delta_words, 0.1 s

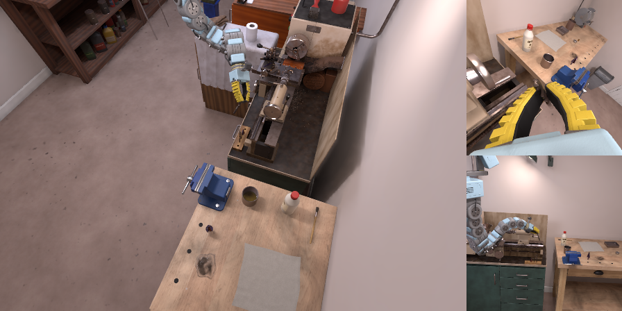R 43 831 785, 14 54 -83, -73 -51 -45, 8. Base. Camera 1117, 0 86 52, 100 0 0

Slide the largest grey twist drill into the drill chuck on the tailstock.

R right 12 up 15 away 18 tipnear 1 ccw 6 tipleft 6 close 1 B500500500
